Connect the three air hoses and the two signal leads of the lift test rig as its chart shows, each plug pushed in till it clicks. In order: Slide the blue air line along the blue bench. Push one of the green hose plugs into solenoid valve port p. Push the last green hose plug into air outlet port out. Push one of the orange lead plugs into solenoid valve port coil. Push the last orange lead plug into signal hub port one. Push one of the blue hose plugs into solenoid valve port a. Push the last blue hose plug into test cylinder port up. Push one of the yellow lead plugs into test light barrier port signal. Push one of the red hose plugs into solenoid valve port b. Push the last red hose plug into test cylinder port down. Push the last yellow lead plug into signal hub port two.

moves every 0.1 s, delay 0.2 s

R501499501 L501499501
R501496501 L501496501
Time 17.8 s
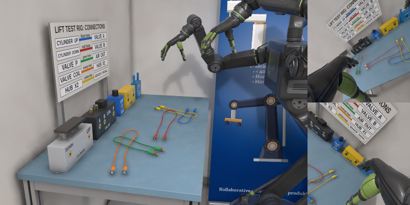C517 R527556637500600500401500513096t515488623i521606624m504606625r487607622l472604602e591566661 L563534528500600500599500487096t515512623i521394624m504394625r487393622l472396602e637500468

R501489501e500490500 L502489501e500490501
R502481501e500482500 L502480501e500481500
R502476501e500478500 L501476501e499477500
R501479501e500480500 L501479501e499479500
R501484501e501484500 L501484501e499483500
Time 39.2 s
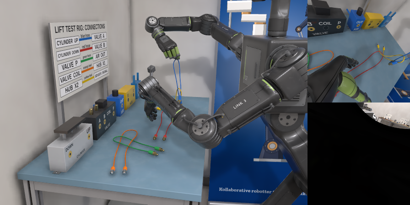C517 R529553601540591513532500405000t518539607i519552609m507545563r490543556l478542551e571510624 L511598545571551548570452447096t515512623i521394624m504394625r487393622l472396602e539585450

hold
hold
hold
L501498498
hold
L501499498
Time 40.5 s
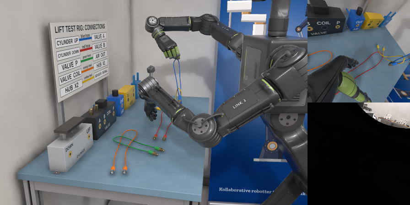C517 R528552601538592511531498405000t518539607i519552609m507545563r490543556l478542551e572511625 L511598546571551549570452447096t515512623i521394624m504394625r487393622l472396602e539585451

R496495508494505507500e506512506
R495494507494505508500e506509505
R496494506495505508500e507507505
R496494506496505508500e507504504
R496494507495505508500 L501499498
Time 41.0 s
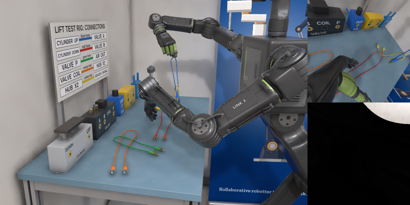C517 R525550605527596500524493403000t518539607i519552609m507545563r490543556l478542551e576516628 L511598546571551549570452447096t515512623i521394624m504394625r487393622l472396602e539585451

R496494507495506508500
R496494507496506508500
R496494507496505509500
R497494507496505509500
R497494506496506508500
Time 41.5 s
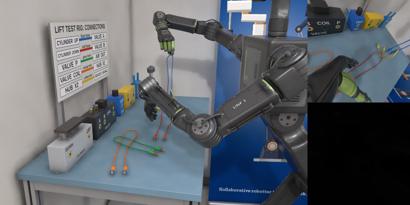C517 R521548609511599489515487402000t518539607i519552609m507545563r490543556l478542551e581519631 L511598546571551549570452447096t515512623i521394624m504394625r487393622l472396602e539585451

R497495505496505507500
R498496504497504506500
R499497502
hold
hold
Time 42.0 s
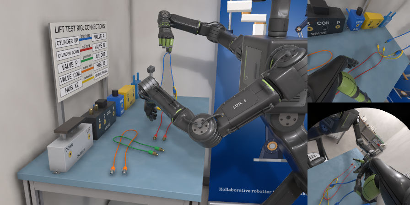C517 R519546612497598482509482402000t518539607i519552609m507545563r490543556l478542551e584522632 L511598546571551549570452447096t515512623i521394624m504394625r487393622l472396602e539585451

hold
hold
hold
R502499498
R502498497
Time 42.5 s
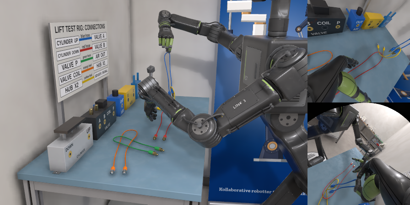C517 R519546613496598482508482402000t518539607i519552609m507545563r490543556l478542551e584522632 L511598546571551549570452447096t515512623i521394624m504394625r487393622l472396602e539585451

hold
hold
hold
R501499499
hold
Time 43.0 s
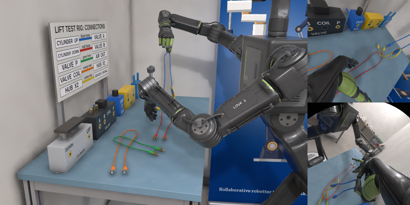C517 R519546612496598482508482402000t518539607i519552609m507545563r490543556l478542551e585522632 L511598546571551549570452447096t515512623i521394624m504394625r487393622l472396602e539585451

hold
hold
hold
hold
hold
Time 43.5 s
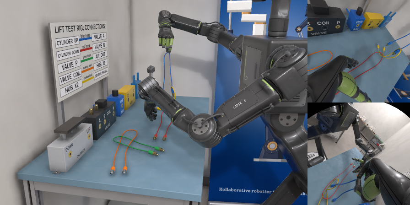C517 R519546612496598482508482402000t518539607i519552609m507545563r490543556l478542551e585522632 L511598546571551549570452447096t515512623i521394624m504394625r487393622l472396602e539585451

hold
hold
hold
hold
hold
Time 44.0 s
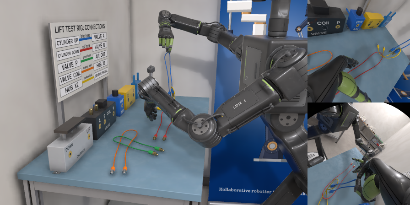C517 R519546612496598482508482402000t518539607i519552609m507545563r490543556l478542551e585522632 L511598546571551549570452447096t515512623i521394624m504394625r487393622l472396602e539585451

hold
hold
hold
hold
hold
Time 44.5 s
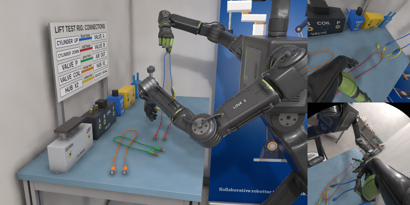C517 R519546612496598482508482402000t518539607i519552609m507545563r490543556l478542551e585522632 L511598546571551549570452447096t515512623i521394624m504394625r487393622l472396602e539585451

hold
hold
hold
hold
hold
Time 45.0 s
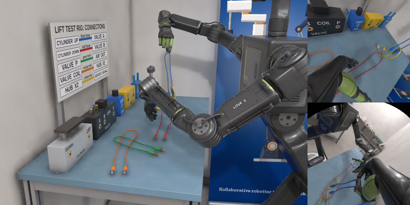C517 R519546612496598482508482402000t518539607i519552609m507545563r490543556l478542551e585522632 L511598546571551549570452447096t515512623i521394624m504394625r487393622l472396602e539585451

hold
hold
hold
hold
hold
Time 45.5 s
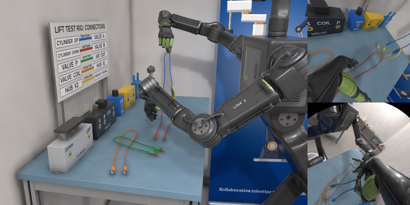C517 R519546612496598482508482402000t518539607i519552609m507545563r490543556l478542551e585522632 L511598546571551549570452447096t515512623i521394624m504394625r487393622l472396602e539585451

hold
hold
hold
hold
hold
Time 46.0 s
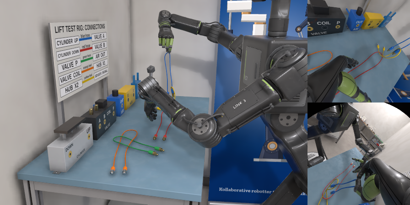C517 R519546612496598482508482402000t518539607i519552609m507545563r490543556l478542551e585522632 L511598546571551549570452447096t515512623i521394624m504394625r487393622l472396602e539585451

hold
hold
hold
hold
hold
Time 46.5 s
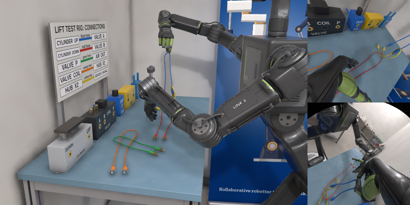C517 R519546612496598482508482402000t518539607i519552609m507545563r490543556l478542551e585522632 L511598546571551549570452447096t515512623i521394624m504394625r487393622l472396602e539585451

hold
hold
hold
hold
hold
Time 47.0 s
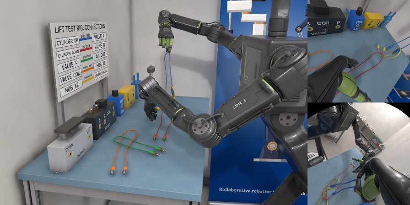C517 R519546612496598482508482402000t518539607i519552609m507545563r490543556l478542551e585522632 L511598546571551549570452447096t515512623i521394624m504394625r487393622l472396602e539585451

hold
hold
hold
hold
hold
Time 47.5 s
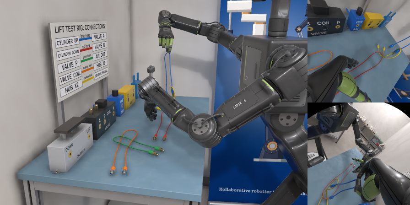C517 R519546612496598482508482402000t518539607i519552609m507545563r490543556l478542551e585522632 L511598546571551549570452447096t515512623i521394624m504394625r487393622l472396602e539585451

hold
hold
hold
hold
hold
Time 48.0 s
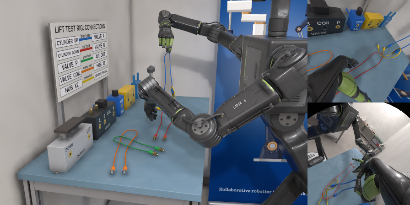C517 R519546612496598482508482402000t518539607i519552609m507545563r490543556l478542551e585522632 L511598546571551549570452447096t515512623i521394624m504394625r487393622l472396602e539585451

hold
hold
hold
hold
hold
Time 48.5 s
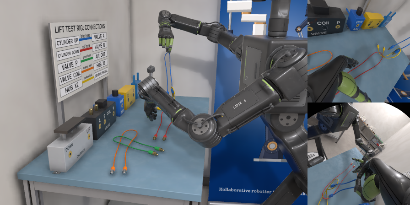C517 R519546612496598482508482402000t518539607i519552609m507545563r490543556l478542551e585522632 L511598546571551549570452447096t515512623i521394624m504394625r487393622l472396602e539585451

hold
hold
hold
hold
hold
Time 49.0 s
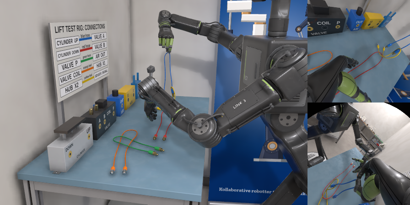C517 R519546612496598482508482402000t518539607i519552609m507545563r490543556l478542551e585522632 L511598546571551549570452447096t515512623i521394624m504394625r487393622l472396602e539585451

hold
hold
hold
hold
hold
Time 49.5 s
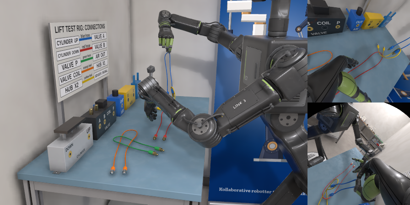C517 R519546612496598482508482402000t518539607i519552609m507545563r490543556l478542551e585522632 L511598546571551549570452447096t515512623i521394624m504394625r487393622l472396602e539585451

hold
hold
hold
hold
hold
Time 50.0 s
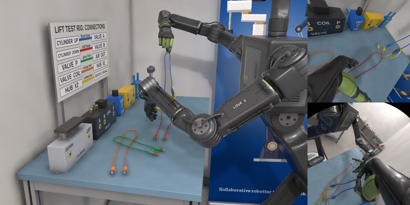C517 R519546612496598482508482402000t518539607i519552609m507545563r490543556l478542551e585522632 L511598546571551549570452447096t515512623i521394624m504394625r487393622l472396602e539585451

hold
hold
hold
hold
hold
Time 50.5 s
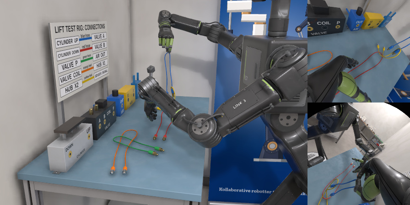C517 R519546612496598482508482402000t518539607i519552609m507545563r490543556l478542551e585522632 L511598546571551549570452447096t515512623i521394624m504394625r487393622l472396602e539585451

hold
hold
hold
hold
hold
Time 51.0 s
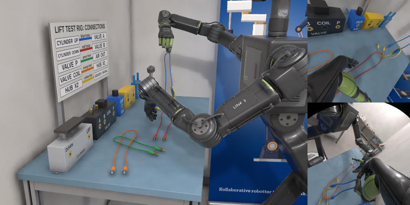C517 R519546612496598482508482402000t518539607i519552609m507545563r490543556l478542551e585522632 L511598546571551549570452447096t515512623i521394624m504394625r487393622l472396602e539585451

hold
hold
hold
hold
hold
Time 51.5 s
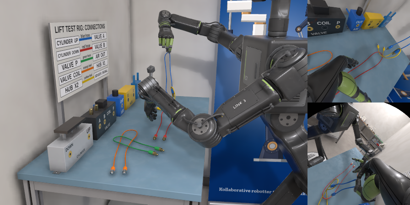C517 R519546612496598482508482402000t518539607i519552609m507545563r490543556l478542551e585522632 L511598546571551549570452447096t515512623i521394624m504394625r487393622l472396602e539585451

hold
hold
hold
hold
hold
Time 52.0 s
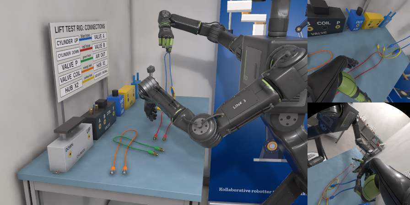C517 R519546612496598482508482402000t518539607i519552609m507545563r490543556l478542551e585522632 L511598546571551549570452447096t515512623i521394624m504394625r487393622l472396602e539585451

hold
hold
hold
hold
hold
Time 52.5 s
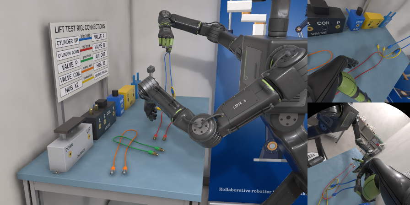C517 R519546612496598482508482402000t518539607i519552609m507545563r490543556l478542551e585522632 L511598546571551549570452447096t515512623i521394624m504394625r487393622l472396602e539585451

hold
hold
hold
hold
hold
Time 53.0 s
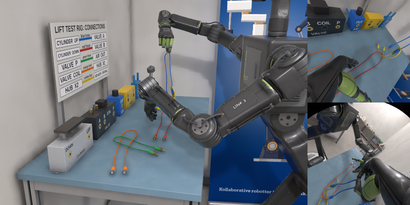C517 R519546612496598482508482402000t518539607i519552609m507545563r490543556l478542551e585522632 L511598546571551549570452447096t515512623i521394624m504394625r487393622l472396602e539585451

hold
hold
hold
hold
hold
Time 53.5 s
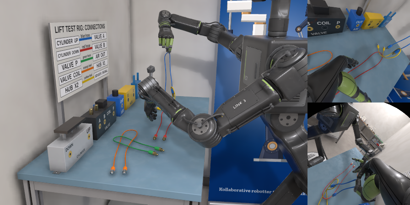C517 R519546612496598482508482402000t518539607i519552609m507545563r490543556l478542551e585522632 L511598546571551549570452447096t515512623i521394624m504394625r487393622l472396602e539585451

hold
hold
hold
hold
hold
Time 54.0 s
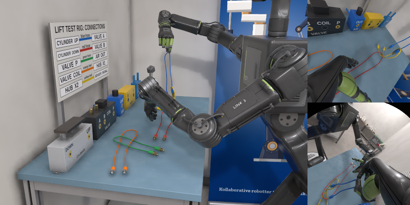C517 R519546612496598482508482402000t518539607i519552609m507545563r490543556l478542551e585522632 L511598546571551549570452447096t515512623i521394624m504394625r487393622l472396602e539585451

hold
R507498498500502500500
R513498497500504500500
R519498495500506500500
R524498494500507500500
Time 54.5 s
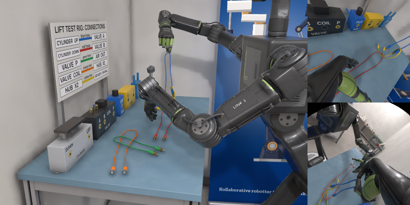C517 R520546612496598482506482402000t518539607i519552609m507545563r490543556l478542551e588524633 L510598546571551549570452447096t515512623i521394624m504394625r487393622l472396602e539585451

R527499493500508500500
R528499493500508500500
R528498493500508500500
R528498493500508500500
R527498493500508500500
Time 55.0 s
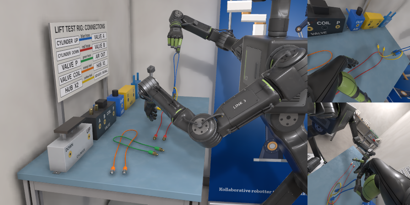C517 R533546609494598483493483402000t518539607i519552609m507545563r490543556l478542551e601536636 L511598546571551549570452447096t515512623i521394624m504394625r487393622l472396602e539585451

R525498493499507500500e516526498
R520498495499506500500e511520498
R514499496500504500500e508513498
R508500497500502499500e505506499
Re502500500
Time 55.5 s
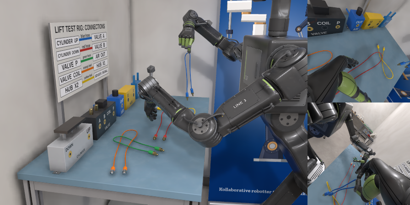C517 R545545607491598484480482404000t518539607i519552609m507545563r490543556l478542551e609547635 L511598546571551549570452447096t515512623i521394624m504394625r487393622l472396602e539585451

hold
R501498499
hold
hold
hold
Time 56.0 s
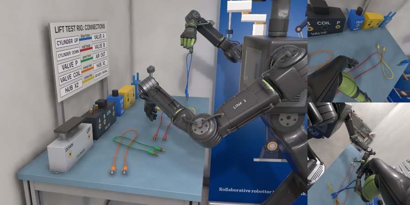C517 R546546606491598484479482404000t518539607i519552609m507545563r490543556l478542551e610548635 L511598546571551549570452447096t515512623i521394624m504394625r487393622l472396602e539585451

hold
hold
hold
hold
hold
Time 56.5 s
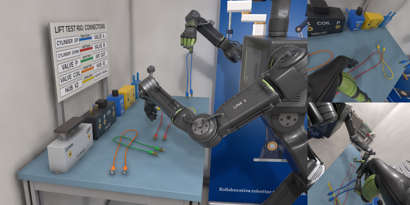C517 R546546606491598484479482404000t518539607i519552609m507545563r490543556l478542551e610547635 L511598546571551549570452447096t515512623i521394624m504394625r487393622l472396602e539585451

hold
hold
hold
hold
hold
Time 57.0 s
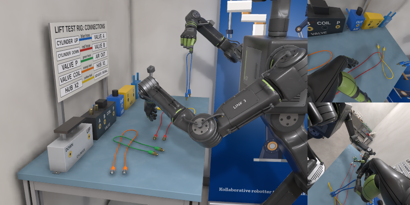C517 R546546606491598484479482404000t518539607i519552609m507545563r490543556l478542551e610547635 L511598546571551549570452447096t515512623i521394624m504394625r487393622l472396602e539585451

hold
hold
hold
hold
hold
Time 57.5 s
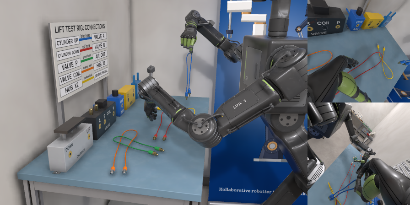C517 R546546606491598484479482404000t518539607i519552609m507545563r490543556l478542551e610547635 L511598546571551549570452447096t515512623i521394624m504394625r487393622l472396602e539585451

hold
hold
hold
hold
hold
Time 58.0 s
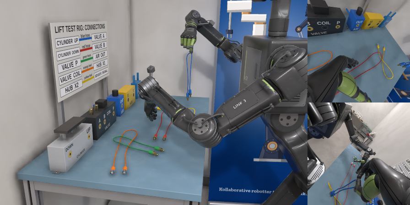C517 R546546606491598484479482404000t518539607i519552609m507545563r490543556l478542551e610547635 L511598546571551549570452447096t515512623i521394624m504394625r487393622l472396602e539585451

hold
hold
hold
hold
hold
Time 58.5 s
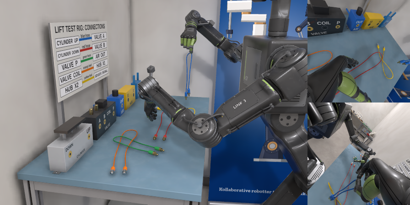C517 R546546606491598484479482404000t518539607i519552609m507545563r490543556l478542551e610547635 L511598546571551549570452447096t515512623i521394624m504394625r487393622l472396602e539585451

hold
hold
hold
hold
hold
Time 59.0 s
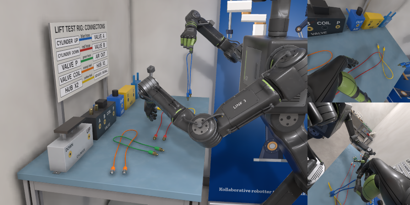C517 R546546606491598484479482404000t518539607i519552609m507545563r490543556l478542551e610547635 L511598546571551549570452447096t515512623i521394624m504394625r487393622l472396602e539585451

hold
hold
hold
hold
hold
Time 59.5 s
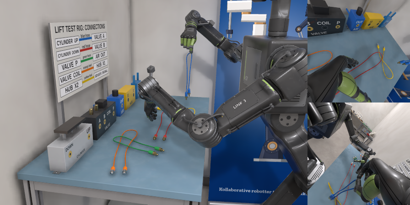C517 R546546606491598484479482404000t518539607i519552609m507545563r490543556l478542551e610547635 L511598546571551549570452447096t515512623i521394624m504394625r487393622l472396602e539585451

hold
hold
hold
hold
hold
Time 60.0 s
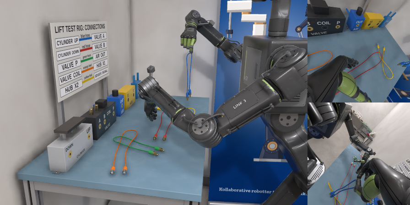C517 R546546606491598484479482404000t518539607i519552609m507545563r490543556l478542551e610547635 L511598546571551549570452447096t515512623i521394624m504394625r487393622l472396602e539585451

hold
hold
hold
hold
hold
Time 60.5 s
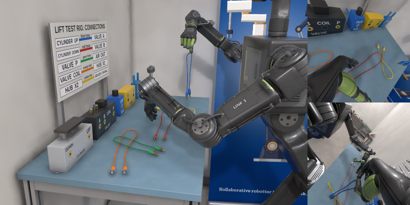C517 R546546606491598484479482404000t518539607i519552609m507545563r490543556l478542551e610547635 L511598546571551549570452447096t515512623i521394624m504394625r487393622l472396602e539585451

hold
hold
hold
hold
hold
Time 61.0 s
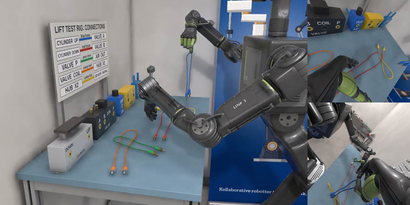C517 R546546606491598484479482404000t518539607i519552609m507545563r490543556l478542551e610547635 L511598546571551549570452447096t515512623i521394624m504394625r487393622l472396602e539585451

hold
hold
hold
hold
R501499492501502499500 L501497490500499502500
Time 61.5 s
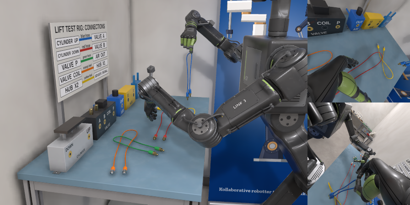C517 R546546606491598484479482404000t518539607i519552609m507545563r490543556l478542551e610547635 L511598546571551549570452447096t515512623i521394624m504394625r487393622l472396602e539585451

R500499485501504498500 L500494479499499504500
R499499476500506498500 L499491466499498506500
R498500469500508497500 L499489457498497508500
R497501463500510496500 L500489451497497510500
R495502458500512495500 L500488449497497511500
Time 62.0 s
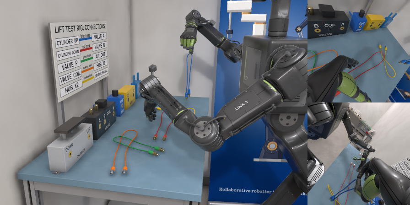C517 R545546601493599485474483405000t518539607i519552609m507545563r490543556l478542551e610547635 L510596538567555549574455449096t515512623i521394624m504394625r487393622l472396602e539586443

R495505456499513494500 L499488448497496510500
R495509456499513494500 L499488449497496510500
R495514457499512495500 L500488449496496510500
R494517458499512495500 L500488448495496510500
R494519459498512494500 L500489449495496509500
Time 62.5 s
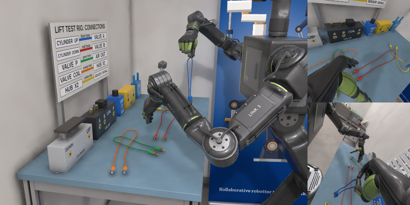C517 R543549579500599485452487413000t518539607i519552609m507545563r490543556l478542551e608544636 L508591512551569551585468457096t515512623i521394624m504394625r487393622l472396602e545586421

R494520459498511494500 L499489449495495509500
R493519459498511495500 L499488450495495509500
R492517458498510495500 L500487450495495509500
R492517456498510494500e465468494 L500488450494495509500
R492517455498509494500e460463490 L499489449493494509500
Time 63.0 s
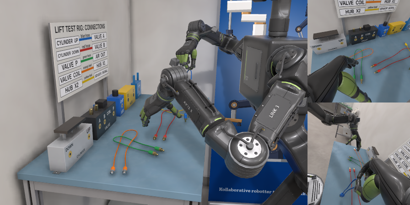C517 R538560555508598482433492427000t518539607i519552609m507545563r490543556l478542551e597533636 L506585481531583547594483469096t515512623i521394624m504394625r487393622l472396602e557578396

R492516456498509494500e455463483 L499488448493494509500
R492517456498509494500e452467479 L500489449493494509500
R491519458498508495500e451472474 L500489450493494509500
R492523460497508496500e451480470 L501489451493493508500
R493527462497507497500 L501488450493493508500
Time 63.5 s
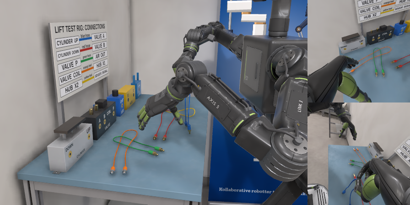C517 R534570532517596477421499438000t518539607i519552609m507545563r490543556l478542551e573515626 L505580454511592539598496481096t515512623i521394624m504394625r487393622l472396602e573568380

R494527465497506498500 L500489453493493508500
R494524472497505499500 L500491461494494506500e533463483
R495519480498504500500 L501493472495495504500
R496517484498503500500 L501494477496496504500
R496519482498503500500 L501494479496496504500e522435495
